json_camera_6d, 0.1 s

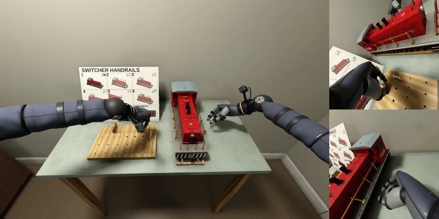R 228 52 685, -74 65 15, -17 -39 90, 4, tips 15 32 125, 16 60 125, 6 43 74, -10 40 66, -21 39 59. L -100 83 646, -9 68 73, -66 51 -55, 4, tips 15 -32 124, 16 -59 126, 6 -44 68, -10 -41 60, -21 -41 55. Base. Camera 1374, 0 -76 -65
{"right": {"position": [0.228, 0.052, 0.685], "rotation": [-0.649, -0.647, -0.400, -0.165, -0.394, 0.904], "gripper": 0.004, "thumb": [0.015, 0.032, 0.125], "index": [0.016, 0.060, 0.125], "middle": [0.006, 0.043, 0.074], "ring": [-0.010, 0.040, 0.066], "little": [-0.021, 0.039, 0.059]}, "left": {"position": [-0.100, 0.083, 0.646], "rotation": [0.750, 0.528, -0.399, -0.656, 0.512, -0.554], "gripper": 0.004, "thumb": [0.015, -0.032, 0.124], "index": [0.016, -0.059, 0.126], "middle": [0.006, -0.044, 0.068], "ring": [-0.010, -0.041, 0.060], "little": [-0.021, -0.041, 0.055]}, "base": [0.000, 0.000, 0.000]}

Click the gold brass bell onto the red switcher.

{"right": {"position": [0.228, 0.052, 0.685], "rotation": [-0.649, -0.647, -0.400, -0.165, -0.394, 0.904], "gripper": 0.004, "thumb": [0.015, 0.032, 0.124], "index": [0.015, 0.060, 0.125], "middle": [0.006, 0.044, 0.074], "ring": [-0.010, 0.040, 0.067], "little": [-0.021, 0.039, 0.059]}, "left": {"position": [-0.089, 0.068, 0.629], "rotation": [0.749, 0.528, -0.400, -0.656, 0.511, -0.555], "gripper": 0.000, "thumb": [0.016, -0.038, 0.123], "index": [0.017, -0.053, 0.124], "middle": [0.006, -0.043, 0.067], "ring": [-0.010, -0.041, 0.060], "little": [-0.021, -0.041, 0.055]}, "base": [0.000, 0.000, 0.000]}
